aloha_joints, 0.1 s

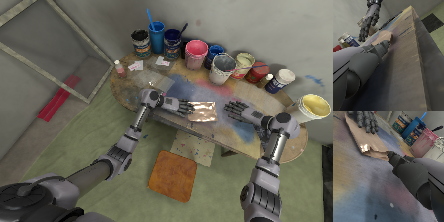R joints 37 10 65 56 -84 -69, 626 -216 501, 9 21 -97, 37 90 23, 26, tips 55 104 74, 30 142 98, 5 147 108, -20 144 98, -44 122 85. L joints 19 1 86 53 -82 -68, 542 108 462, 12 -31 -94, -31 89 -33, 29, tips 56 -104 74, 30 -143 98, 5 -153 102, -20 -144 98, -44 -122 85. Torso joints 106. Base. Camera 217 25 1198, 39 18 -91, 42 -91 0
[0.326, 0.015, 1.492, 0.931, -1.435, -1.181, 0.30, 0.056, -0.104, 0.074, 0.030, -0.143, 0.098, 0.005, -0.153, 0.102, -0.020, -0.144, 0.098, -0.044, -0.122, 0.085, 0.641, 0.181, 1.135, 0.973, -1.466, -1.209, 0.27, 0.055, 0.104, 0.074, 0.030, 0.142, 0.098, 0.005, 0.147, 0.108, -0.020, 0.144, 0.098, -0.044, 0.122, 0.085, 0.106, 0.000, 0.000, 0.000]

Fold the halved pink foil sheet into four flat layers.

[0.323, -0.004, 1.486, 0.853, -1.454, -1.169, 0.15, 0.056, -0.103, 0.074, 0.029, -0.136, 0.103, 0.005, -0.133, 0.119, -0.020, -0.143, 0.099, -0.044, -0.122, 0.085, 0.576, 0.205, 1.288, 0.958, -1.482, -1.087, 0.30, 0.056, 0.104, 0.074, 0.031, 0.143, 0.098, 0.005, 0.153, 0.103, -0.020, 0.144, 0.098, -0.044, 0.122, 0.085, 0.106, 0.000, 0.000, 0.000]
